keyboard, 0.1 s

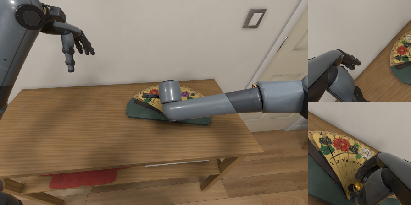R 64 488 452, 0 100 2, 26 -2 97, 30, tips 17 24 123, 26 70 125, 6 70 125, -13 40 67. L -248 221 426, 0 100 0, -14 0 -99, 96, tips 17 13 122, 29 -106 123, 6 -107 125, -18 -107 121. Base. Head 8 45. Camera 566, 0 71 70, 100 0 0

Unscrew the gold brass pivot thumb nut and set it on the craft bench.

R> x10 thumb 0 1 0 index 0 -2 0 middle 0 -1 0
